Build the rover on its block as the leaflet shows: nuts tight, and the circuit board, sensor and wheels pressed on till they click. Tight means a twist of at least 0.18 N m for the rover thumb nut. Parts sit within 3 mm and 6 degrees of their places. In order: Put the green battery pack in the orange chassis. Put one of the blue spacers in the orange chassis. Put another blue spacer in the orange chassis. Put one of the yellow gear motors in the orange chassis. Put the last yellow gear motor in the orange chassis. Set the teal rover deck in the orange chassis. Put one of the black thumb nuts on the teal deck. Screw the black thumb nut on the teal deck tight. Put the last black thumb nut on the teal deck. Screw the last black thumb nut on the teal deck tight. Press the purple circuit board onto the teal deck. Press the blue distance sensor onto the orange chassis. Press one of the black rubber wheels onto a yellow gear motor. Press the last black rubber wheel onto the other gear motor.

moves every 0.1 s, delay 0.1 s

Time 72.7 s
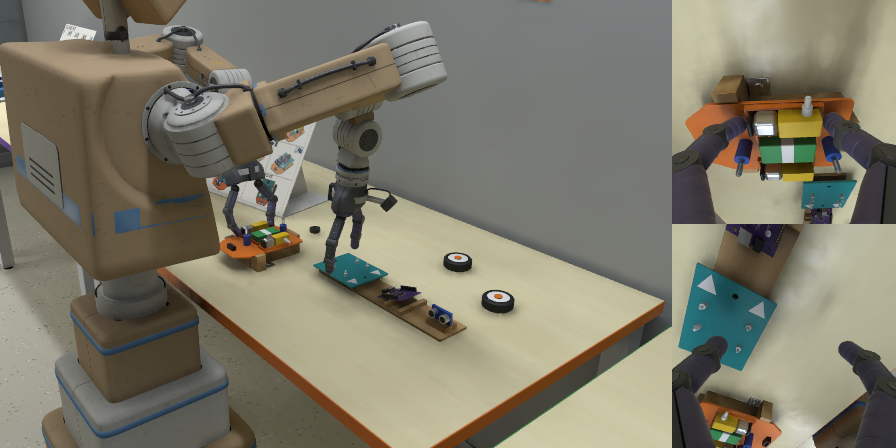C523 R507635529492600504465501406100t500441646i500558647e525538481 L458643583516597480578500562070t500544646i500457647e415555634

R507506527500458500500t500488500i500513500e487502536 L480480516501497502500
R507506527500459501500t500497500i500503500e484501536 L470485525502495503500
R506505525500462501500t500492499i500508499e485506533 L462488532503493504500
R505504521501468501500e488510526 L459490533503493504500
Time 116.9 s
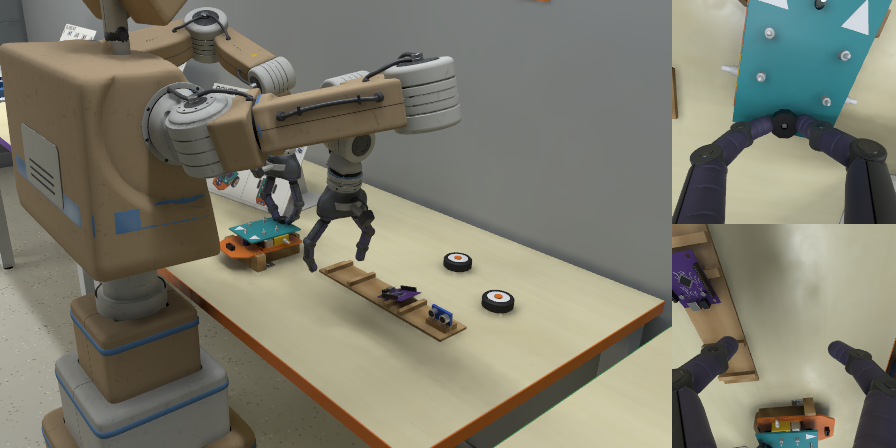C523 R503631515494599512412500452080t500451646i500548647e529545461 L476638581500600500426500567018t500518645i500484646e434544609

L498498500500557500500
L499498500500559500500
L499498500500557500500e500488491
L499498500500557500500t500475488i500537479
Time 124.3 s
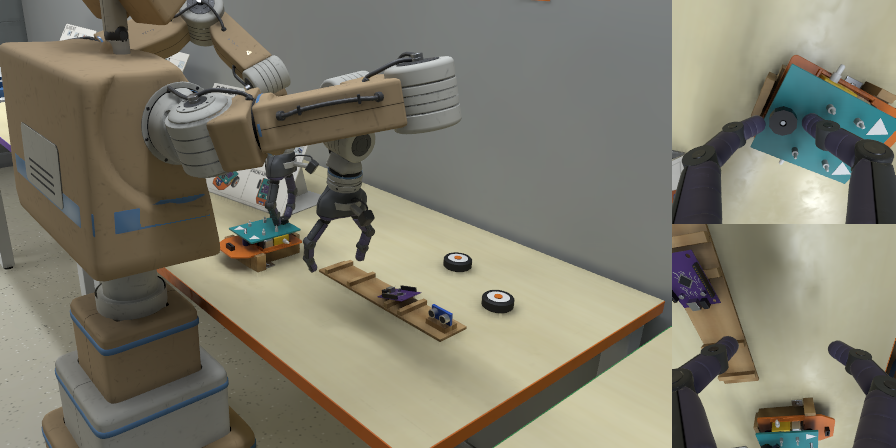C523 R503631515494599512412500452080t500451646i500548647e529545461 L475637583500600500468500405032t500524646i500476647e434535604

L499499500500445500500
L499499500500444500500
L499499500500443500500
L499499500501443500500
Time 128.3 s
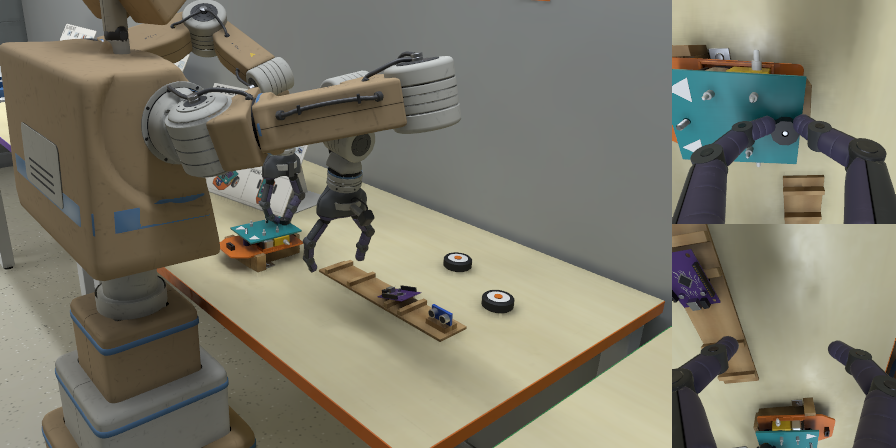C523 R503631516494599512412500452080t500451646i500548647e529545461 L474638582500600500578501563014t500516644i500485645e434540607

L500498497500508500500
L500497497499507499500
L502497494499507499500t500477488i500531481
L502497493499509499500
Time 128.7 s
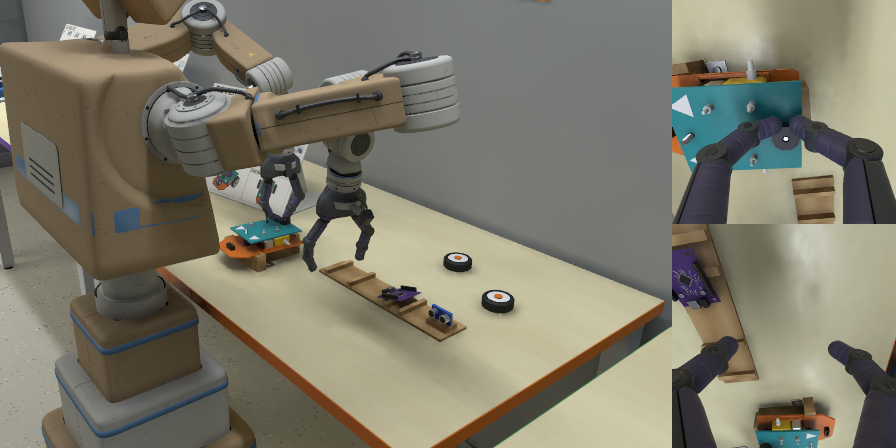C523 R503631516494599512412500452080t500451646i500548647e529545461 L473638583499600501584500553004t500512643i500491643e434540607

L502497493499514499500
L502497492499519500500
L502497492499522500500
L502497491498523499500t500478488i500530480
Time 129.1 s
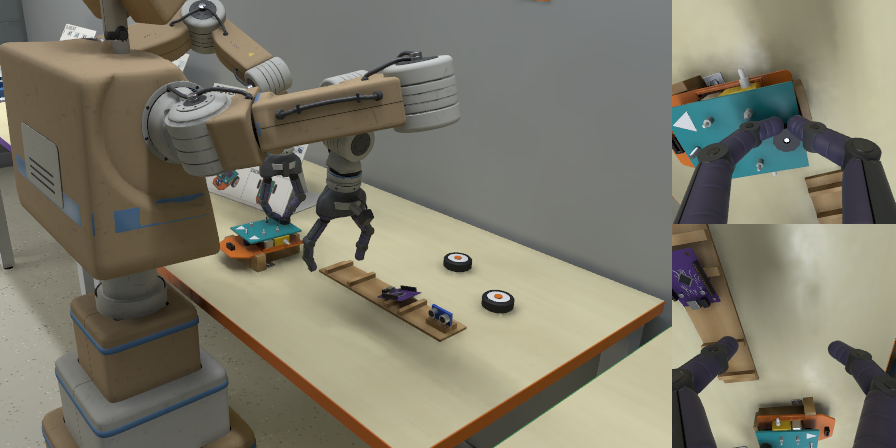C523 R503631516494599512412500452080t500451646i500548647e529545461 L473638584499600501593500536002t500511643i500492643e434539606

L501498489498524499500t500480490i500525484
L500498488498523500500t500485493i500519489
L500498488499523500500t500489496i500514493
L500498487499523500500t500493497i500509496
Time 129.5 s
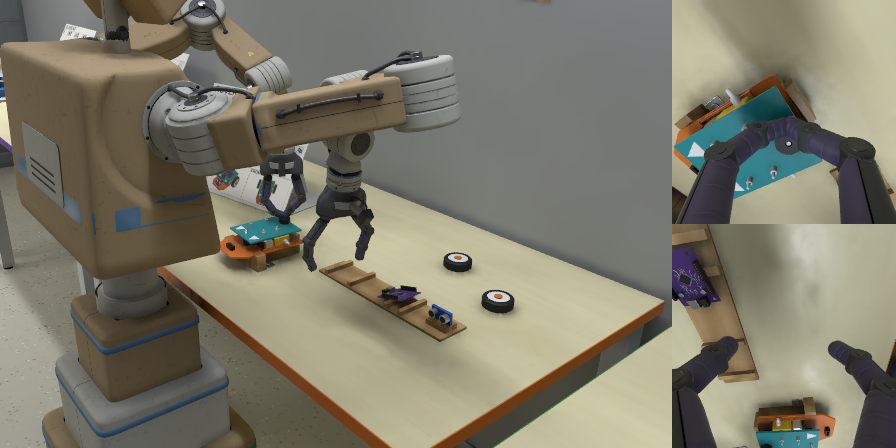C523 R503631516494599512412500452080t500451646i500548647e529545461 L474638585500600501600500505000t500506642i500500640e434537605

L499498487498523500500t500497499i500503499
L498499487498523500500t500498500i500502500e502503498
L498499486498518500500t500500501i500499501
L498500486498512501500t500509504i500491504
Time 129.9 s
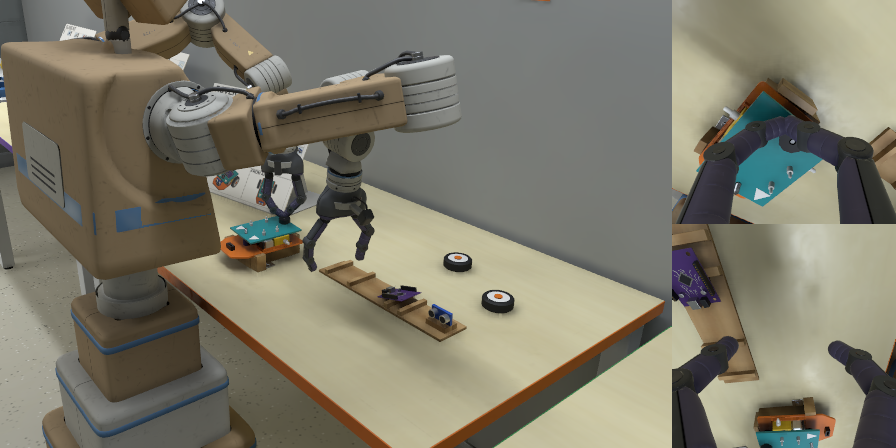C523 R503631516494599512412500452080t500451646i500548647e529545461 L474637586500600502597500474000t500506643i500496643e433535604

L498501486498510501500t500510504i500492503
L499498498500498500500t500512504
Lt500513504
Lt500513504
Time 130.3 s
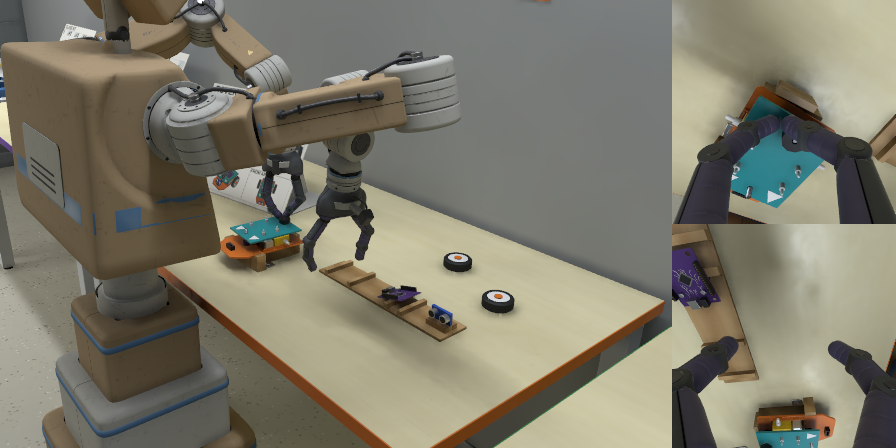C523 R503631516494599512412500452080t500451646i500548647e529545461 L474637586500600502593500464001t500506643i500488646e433535605

Lt500511503
Lt500512503
L501498495499499499500t500515503i500497500
L501495496499495499500t500515503
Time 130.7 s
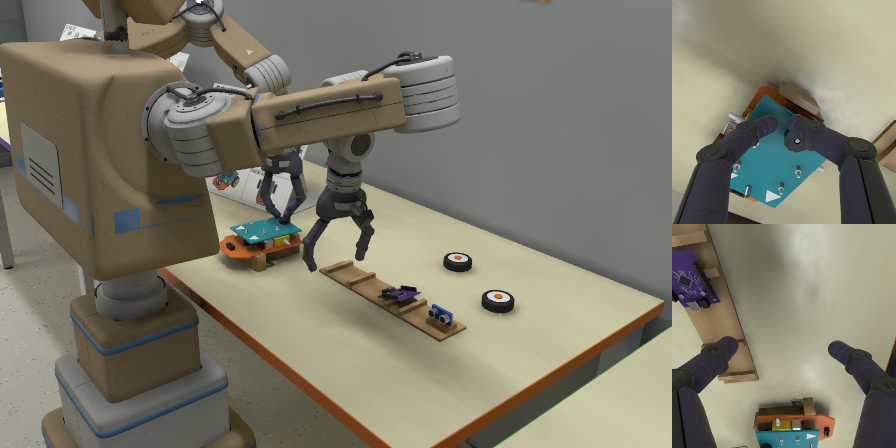C523 R503631516494599512412500452080t500451646i500548647e529545461 L474637587500600502595501469007t500511645i500487647e433535605

L502492495499488499500t500518503i500496500
L500493496500475500500t500507501
L499495496500465500500t500497499i500496500
L500497496499459499500t500493498
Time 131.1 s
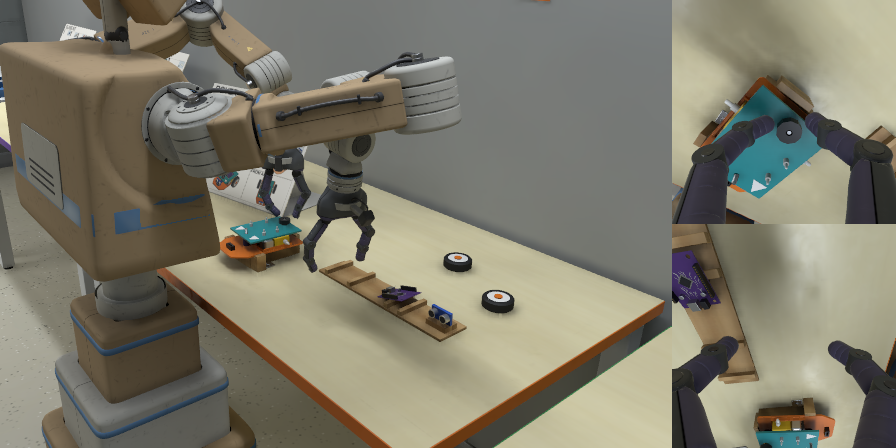C523 R503631515494599512412500452080t500451646i500548647e529545461 L475635585500600501599500487028t500528648i500483647e433535605

L500498495499457499500t500496499i500496500
L500498495499457500500
L500498494500457500500t500502500i500497500
L500498494500456500500
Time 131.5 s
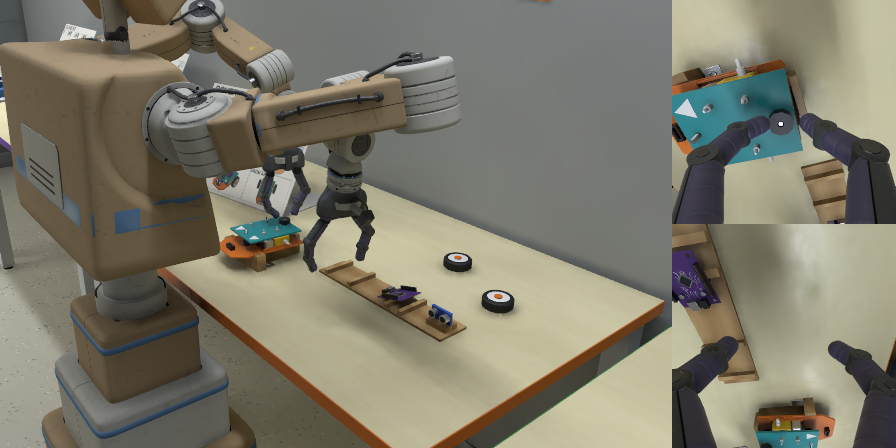C523 R503631515494599512412500452080t500451646i500548647e529545461 L475634582500600500588499547026t500522646i500479647e434539607

L500499495499457499500i500497500
L499499497499456499500i500498500e502507500
L499499498500457500500t500501500
L499499498500457500500i500499500e502502497
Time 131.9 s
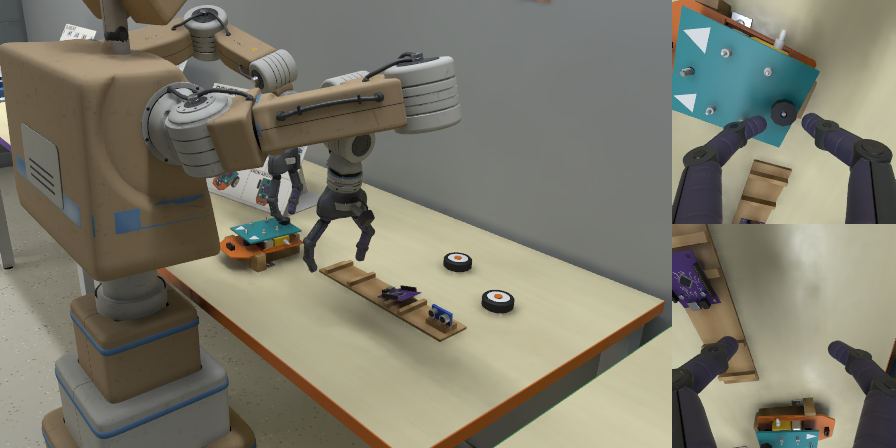C523 R503631515494599512412500452080t500451646i500548647e529545461 L476634580501600500549500587030t500524646i500477647e435543608

L499499498500457499500
L499499499500457499500e501500498
L498499500500455500500
L498499500500457500500e501500498
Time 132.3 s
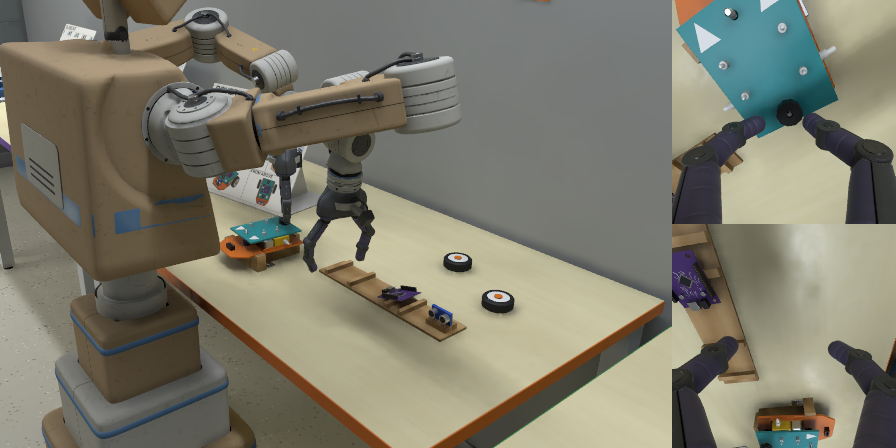C523 R503631515494599512412500452080t500451646i500548647e529545461 L477634579501600501479499598032t500525646i500476647e435544607

L498500500500458500500e501500498
L499500500500458500500
L499500500499460500500e501502499
L498501500500468500500
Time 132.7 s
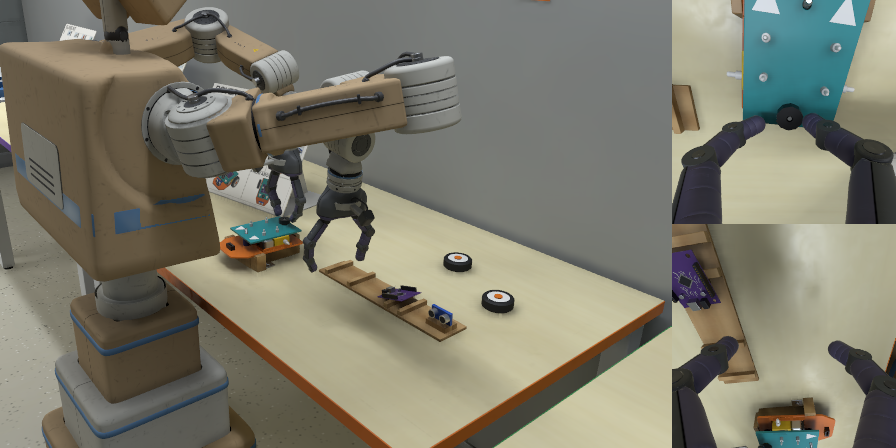C523 R503631515494599512412500452080t500451646i500548647e529545461 L478634579500600501426499567032t500525646i500476647e435545607

L498502500500476500500
L498506500500486499500
L499508500
L499505500500499500500
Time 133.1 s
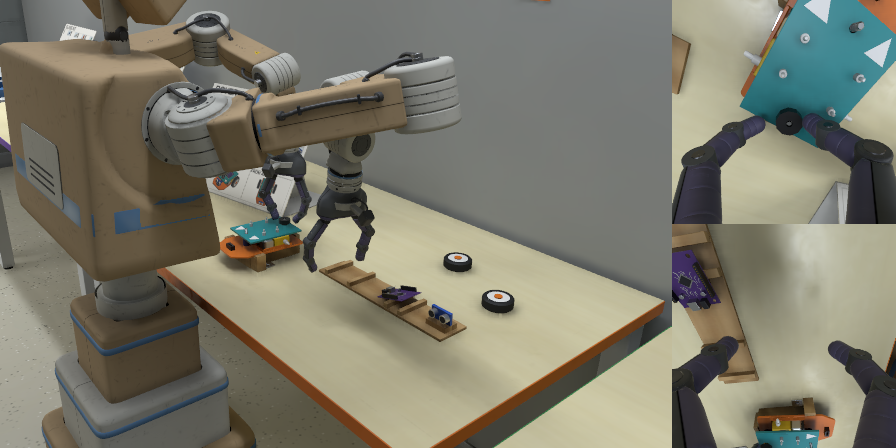C523 R503631515494599512412500452080t500451646i500548647e529545461 L478636580500600501407499536032t500525646i500476647e436546607

hold
hold
L496499502
L495498504499502499500
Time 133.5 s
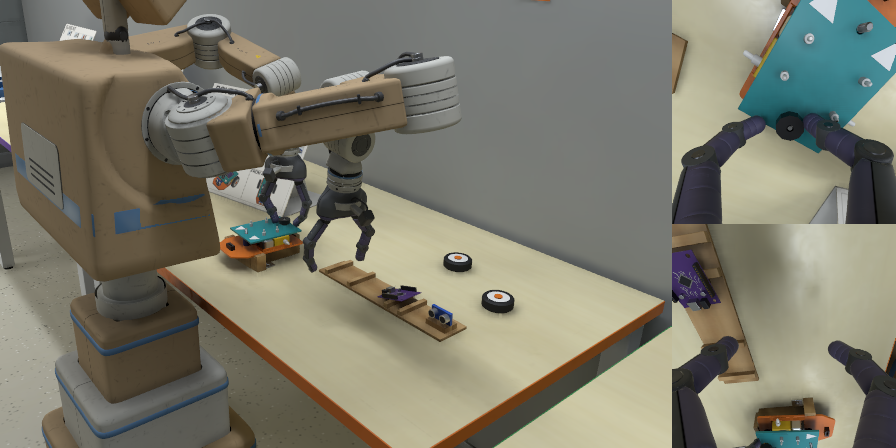C523 R503631515494599512412500452080t500451646i500548647e529545461 L478638580499600501406499535033t500525646i500476647e436547607

L495498504499509499500
L497499502500519499500e499494499
L499499500500535500500
L499498500500550500500
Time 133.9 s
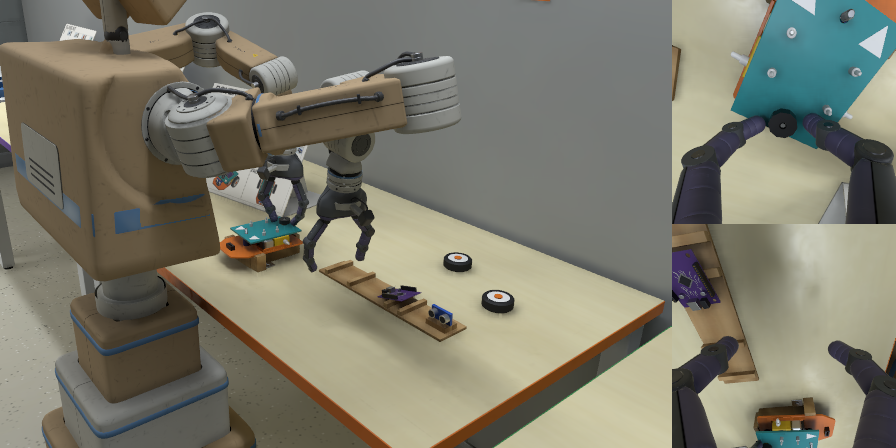C523 R503631516494599512412500452080t500451646i500548647e529545461 L477637581501600500412501547033t500525646i500476647e435546609

L499498501500558500500
L498499500500559500500e500487492
L498499500500558500500
L498499500500558500500
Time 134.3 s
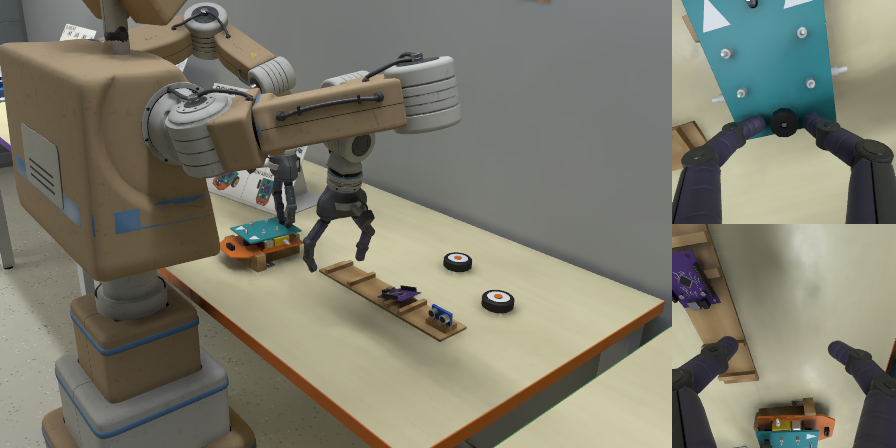C523 R503631515494599512412500452080t500451646i500548647e529545461 L477637580500600500472500596033t500525646i500476647e435541606

L498499500500559500500
L499499500500553500500
L499499501500534500500e501499498
L498499500500512500500
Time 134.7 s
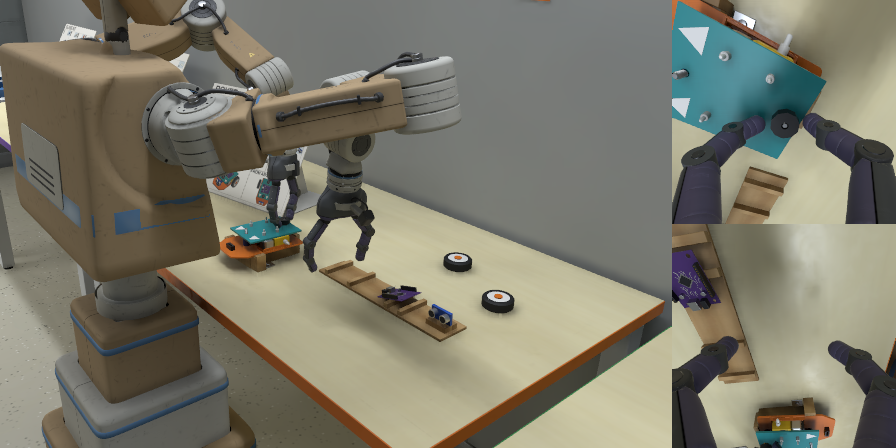C523 R503631515494599512412500452080t500451646i500548647e529545461 L476638580500600500553500585033t500525646i500476647e435537603

hold
hold
L499499500
hold
Lt500493500i500506500
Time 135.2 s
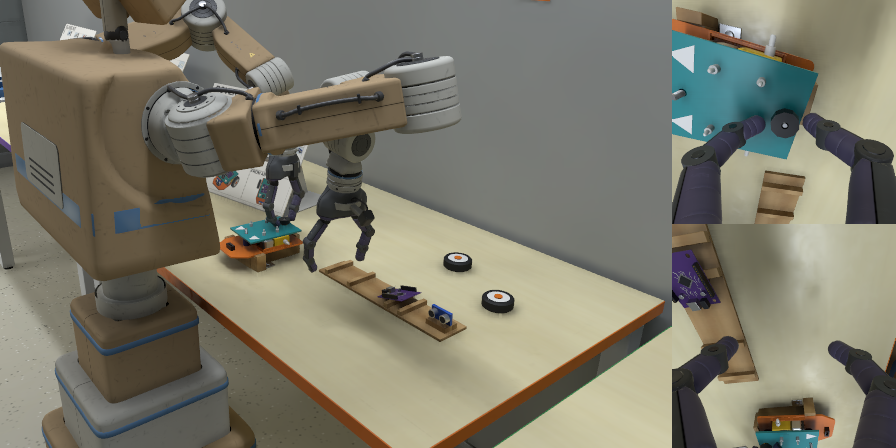C523 R503631515494599512412500452080t500451646i500548647e529545461 L475638580500600500561500579033t500525646i500476647e435537603

L499499501500500499500t500496499i500504499
L499499501500501499500t500486495i500520493
L499498501500507500500t500477489i500533483
L499498500500513500500t500470484i500542474
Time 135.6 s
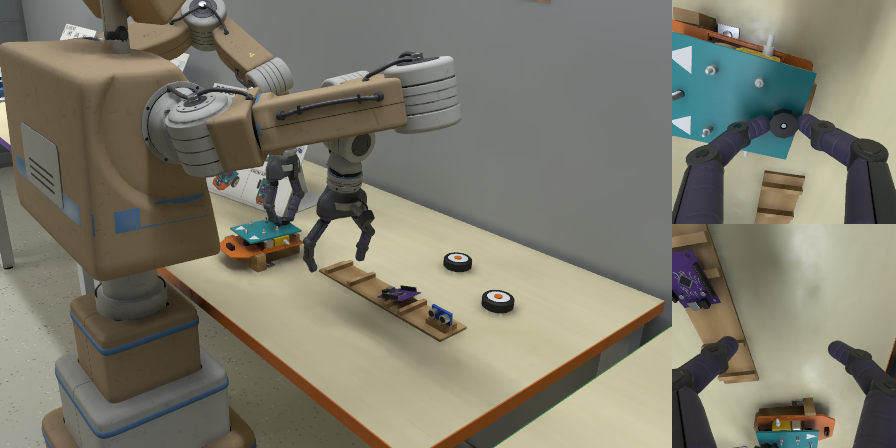C523 R503631515494599512412500452080t500451646i500548647e529545461 L476638580500600500562500579022t500519645i500481646e435537604

L499498500500516499500i500541475
L499498500500516500500t500471485i500541475
L499498500500516500500e500503502
L499498500500514500500
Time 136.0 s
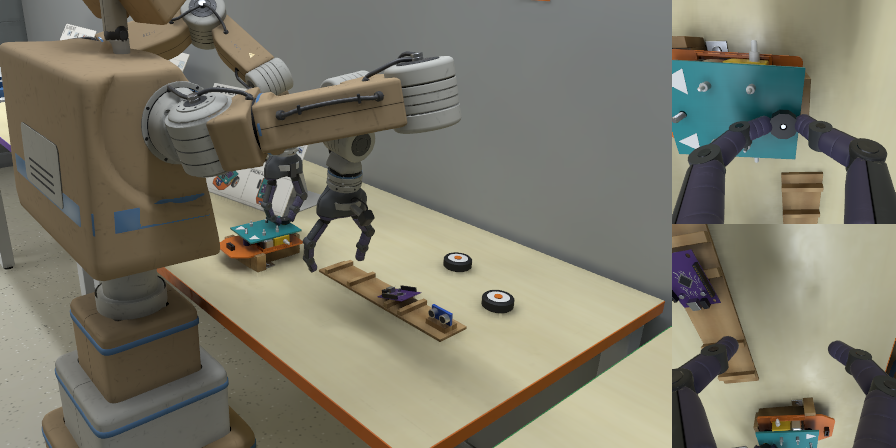C523 R503631515494599512412500452080t500451646i500548647e529545461 L475638581500600500577500564018t500517644i500483645e435536603

L498498500500508500500
L498498500500503500500
hold
hold
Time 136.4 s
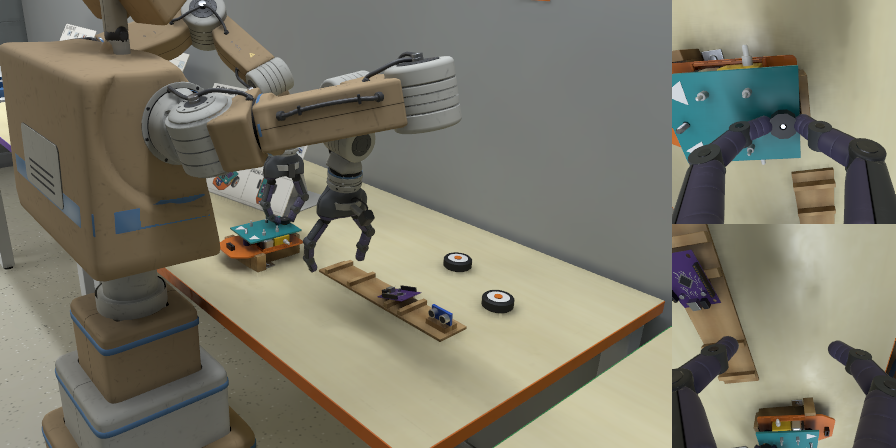C523 R503631515494599512412500452080t500451646i500548647e529545461 L475638581500600499585500553017t500517644i500483645e435537603

hold
Lt500485494i500523490
Lt500499500i500501500
Lt500502500i500498500
Lt500503500i500497500
Lt500502499
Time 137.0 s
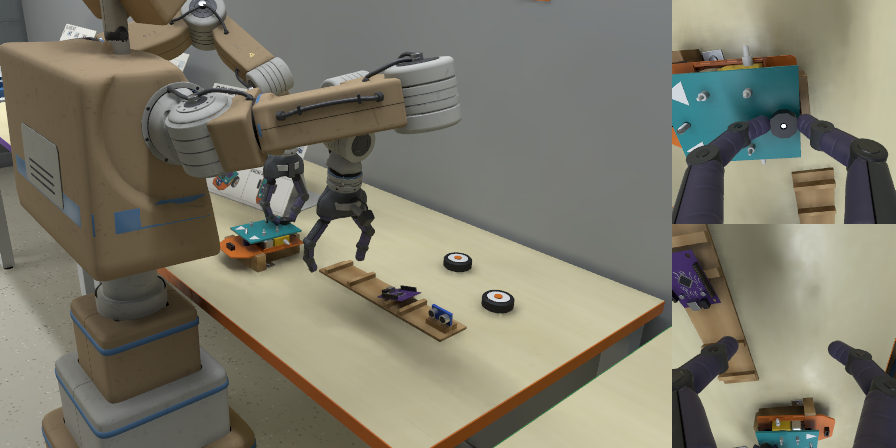C523 R503631515494599512412500452080t500451646i500548647e529545461 L475638581500600499585500553021t500519645i500481646e435537603

hold
Li500499500
Lt500502501i500498501
L497492501500498500500t500503501i500497501
L493481502499495500500t500503501
L482480508499486500500t500503501i500497501
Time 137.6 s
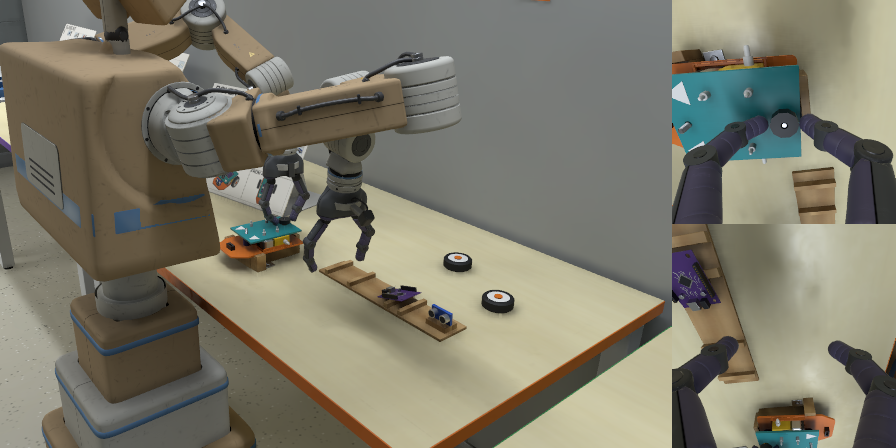C523 R503631515494599512412500452080t500451646i500548647e529545461 L475637581500600499585501553027t500522645i500478646e434536603

L466491517498473500500i500498500
L454501522497463500500t500503500i500497500
L448505525497458500500t500502500
L448505525497457501500t500502500i500498500e462506543
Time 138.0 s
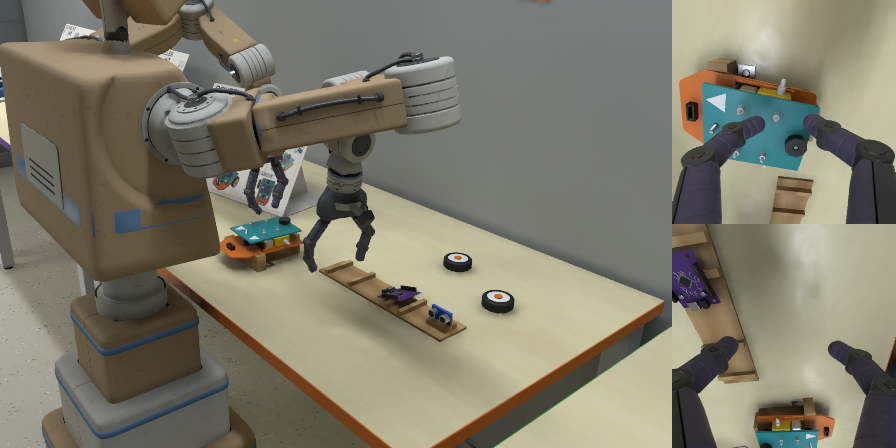C523 R503631515494599512412500452080t500451646i500548647e529545461 L463632587501600497560502580034t500526646i500475647e425533617

L447504525496456502500e457506540
L448504525496456503500t500502500i500498500e453507537
L447505525496456503500e449510533
L449505524496457503500t500502500i500498500e446511528
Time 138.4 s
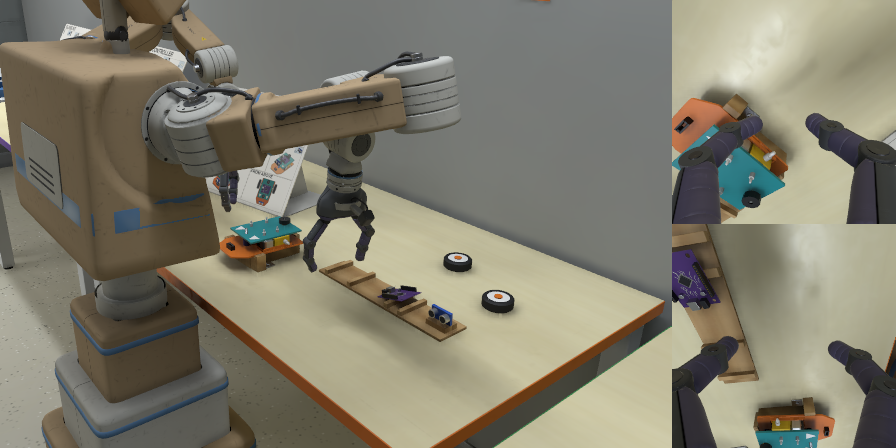C523 R503631515494599512412500452080t500451646i500548647e529545461 L442635597503600493500507600038t500528646i500473647e406536635

L448505524496457504500e440511524
L448505523495457504500t500502500i500498500e433519519
L449505523495457504500e428528513
L449505524496458505500i500498500
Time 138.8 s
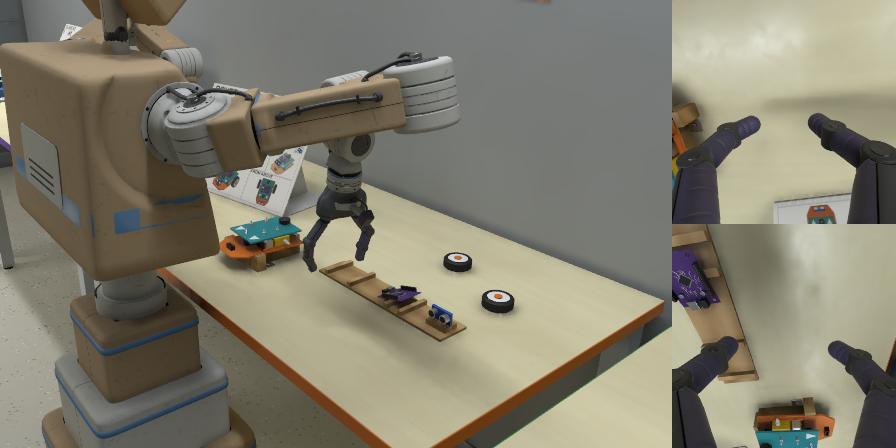C523 R503631516494599512412500452080t500451646i500548647e529546461 L421637608505599489440512579042t500530646i500471647e379542645

L449505524496458506500t500501500
L448505524495457507500
L449504524495458507500
L455504522496463506500
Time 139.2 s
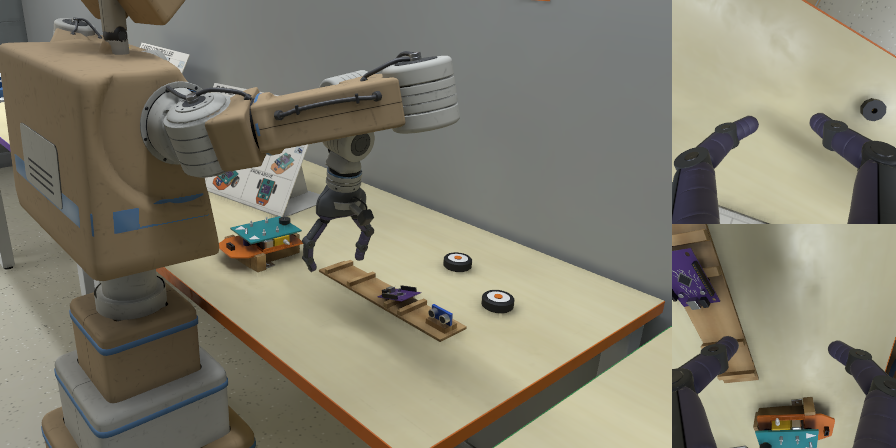C523 R503631516494599512412500452080t500451646i500548647e529545461 L400640619506599485404510527045t500531646i500469647e346554644

L466503517497472505500
L474502513497477505500e477510485
Re500499500 L477502511498480504500e483500487
L481507508499485503500e488497491
